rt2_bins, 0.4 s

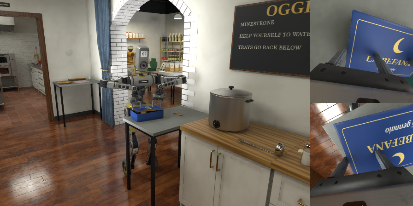R 314 -164 120, 5 11 -99, -3 99 11, 81. L 310 66 114, 5 -17 -98, 1 -99 17, 82. Base. Camera 2332 -956 743, -87 43 -25, 44 90 0

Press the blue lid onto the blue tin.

0 128 128 125 128 126 127 71 129 128 124 128 128 128 69 128 128 128
